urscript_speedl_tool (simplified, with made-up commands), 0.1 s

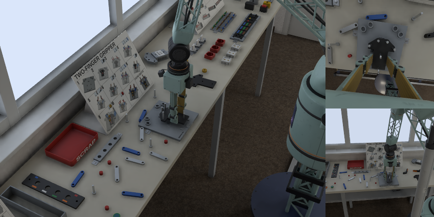R 69 1249 1436, 1 100 1, 46 -2 89, 55. Base. Camera 2105, 0 65 76, 100 0 0

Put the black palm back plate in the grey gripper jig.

speedl(in_tool([0.000, 0.000, 0.000, 0.00, 0.00, 0.00]), a=5)
rq_move(189)
set_base([0.000, 0.000, 0.00])
